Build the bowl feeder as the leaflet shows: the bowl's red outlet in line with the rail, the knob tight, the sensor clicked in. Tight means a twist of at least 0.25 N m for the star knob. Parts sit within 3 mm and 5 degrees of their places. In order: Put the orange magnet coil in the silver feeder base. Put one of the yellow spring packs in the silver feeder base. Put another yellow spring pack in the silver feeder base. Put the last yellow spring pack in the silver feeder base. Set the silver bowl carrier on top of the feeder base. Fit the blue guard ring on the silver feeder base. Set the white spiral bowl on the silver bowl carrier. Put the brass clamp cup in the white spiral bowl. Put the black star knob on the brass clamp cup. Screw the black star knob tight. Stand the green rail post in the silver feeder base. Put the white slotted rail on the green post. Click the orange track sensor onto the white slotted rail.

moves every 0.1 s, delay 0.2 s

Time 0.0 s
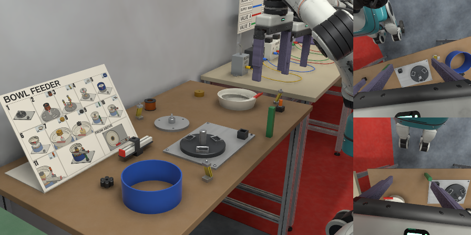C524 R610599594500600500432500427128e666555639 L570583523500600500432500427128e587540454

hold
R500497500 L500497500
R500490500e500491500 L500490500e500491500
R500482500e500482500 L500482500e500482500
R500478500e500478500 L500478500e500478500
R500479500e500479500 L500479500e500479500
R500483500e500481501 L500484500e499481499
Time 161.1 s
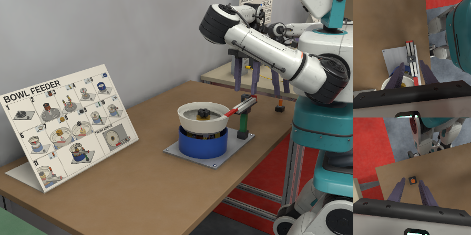C524 R615641644514597478415500447045e680577670 L561612569500600501582501443050e529543500

L476504450e502512443
L476507450e506516444
L476510450
L476512450498500500500
L477514451
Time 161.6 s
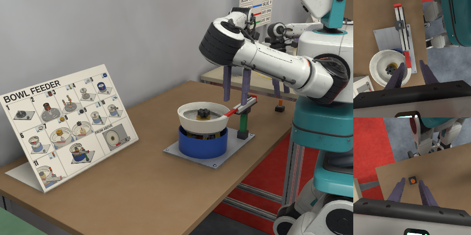C524 R615641644514596478415500447045e680577670 L548613543500600502582501443050e529550469

L477516452
L477517451
L477517452
L478516454
L479514458
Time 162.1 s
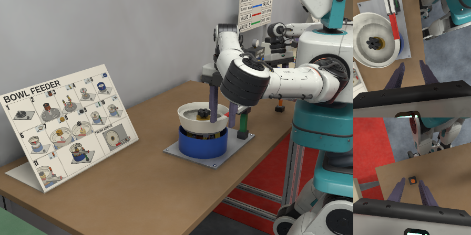C524 R615640644514597478415500447045e680577670 L536621516501600501582500443050e540564440

L484511468
L490507479
L495503490
hold
hold
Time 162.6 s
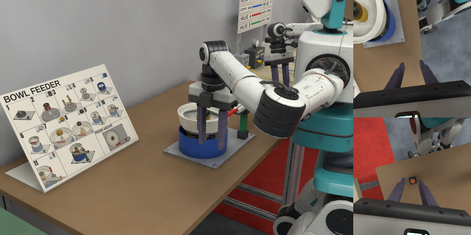C524 R615640644514597478415500447045e680577670 L527628496501600501582500443050e553573427

hold
hold
R499506498
R499513497
R499519497
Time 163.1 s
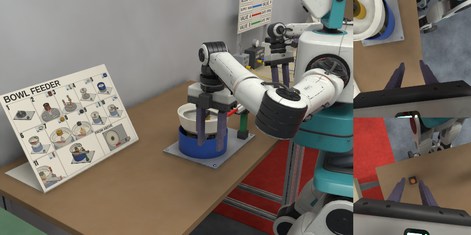C524 R615640644514597478415500447045e680577670 L526628495500600500582500443050e554573426

R499520497
R499518498
R500514500
R500508500
hold
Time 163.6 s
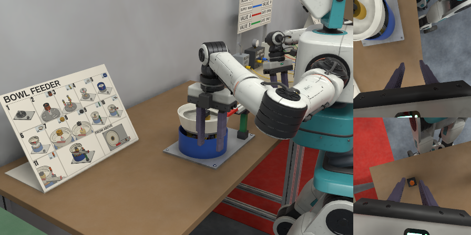C524 R615650643514596478415500447045e679578671 L526628495500600500582500443050e554573426

R500500500
R500500500500500500460
R500500500500500500460
R500500500500500500460
hold
R500499500500500500469
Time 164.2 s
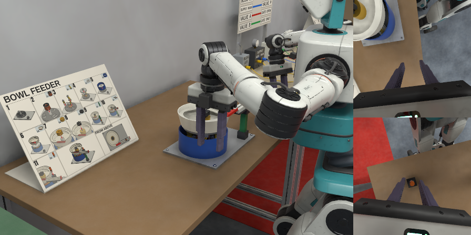C524 R615652643514597478415500447045e679578671 L526628495500600500582500443050e554573426

hold
R500498500
R500490500
R500481500
R500478500
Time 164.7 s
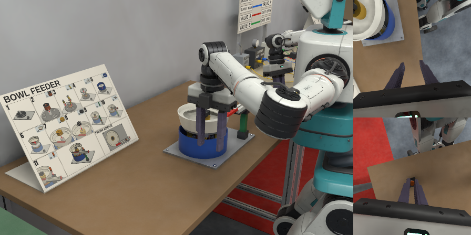C524 R615651643514597478415500447013e679578671 L526628495500600500582500443050e554573426

R500480500
R500488500
R500496500
hold
hold
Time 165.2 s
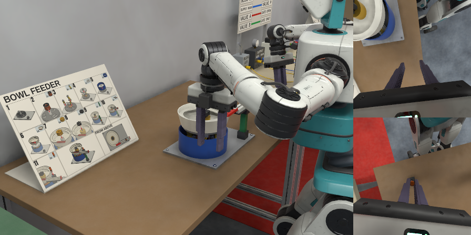C524 R615642643514597478415500447013e680577671 L526628495500600500582500443050e554573426

R495495494
R489489486
R482482477501501500500
R476476470500502500500e463495512
R473472465499502500500e455490512 Le502496500
